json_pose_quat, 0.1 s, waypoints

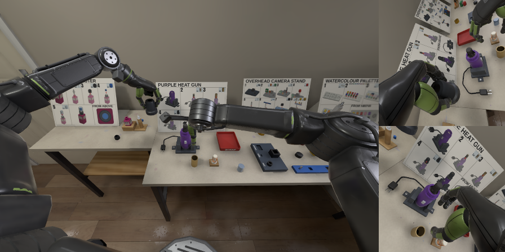R 471 92 170, 0 0 -100, 97 25 0, 51, tips 15 14 124, 24 79 125, 7 80 125, -10 40 66, -22 39 58. L 549 309 249, 0 0 -100, -64 76 0, 35, tips 14 -21 124, 24 -70 125, 7 -72 125, -10 -43 55, -22 -42 51. Base. Camera 105 22 554, 74 17 -66, 23 -97 0
{"right": {"position": [0.471, 0.092, 0.170], "rotation": [0.000, 0.611, 0.792, 0.000], "gripper": 0.051, "thumb": [0.015, 0.014, 0.124], "index": [0.024, 0.079, 0.125], "middle": [0.007, 0.080, 0.125], "ring": [-0.010, 0.040, 0.066], "little": [-0.022, 0.039, 0.058]}, "left": {"position": [0.549, 0.309, 0.249], "rotation": [0.000, 0.343, -0.939, -0.001], "gripper": 0.035, "thumb": [0.014, -0.021, 0.124], "index": [0.024, -0.070, 0.125], "middle": [0.007, -0.072, 0.125], "ring": [-0.010, -0.043, 0.055], "little": [-0.022, -0.042, 0.051]}, "base": [0.000, 0.000, 0.000]}

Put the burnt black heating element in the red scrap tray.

{"right": {"position": [0.519, 0.129, 0.207], "rotation": [0.001, 0.611, 0.792, 0.000], "gripper": 0.052, "ring": [-0.010, 0.040, 0.064], "little": [-0.021, 0.040, 0.059]}, "left": {"position": [0.549, 0.310, 0.249], "rotation": [0.002, 0.348, -0.938, -0.002], "gripper": 0.020, "thumb": [0.016, -0.052, 0.114], "index": [0.021, -0.056, 0.122], "middle": [0.006, -0.055, 0.118], "ring": [-0.010, -0.043, 0.056], "little": [-0.022, -0.042, 0.050]}}
